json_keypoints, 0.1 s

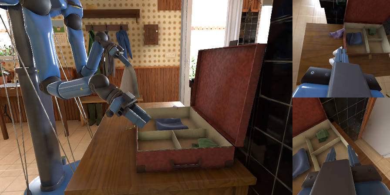R 524 -478 165, 74 -35 -57, -43 -90 0, 40. L 451 10 347, 70 -13 -70, -18 -98 0, 2. Base. Camera 505 -1019 388, 5 97 -24, 100 -6 -2
{"right": {"points": [435.1, -435.3, 234.1, 536.7, -450.6, 165.3, 511.0, -504.6, 165.3]}, "left": {"points": [367.3, 25.2, 431.4, 449.2, -1.2, 347.0, 453.2, 20.4, 347.0]}, "base": [0.0, 0.0, 0.000]}

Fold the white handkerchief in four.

{"right": {"points": [435.0, -435.2, 234.0, 536.6, -450.6, 165.2, 510.9, -504.5, 165.2]}, "left": {"points": [367.2, 25.3, 431.4, 449.2, -0.2, 347.0, 452.9, 19.4, 347.0]}, "base": [0.0, -0.1, 0.000]}
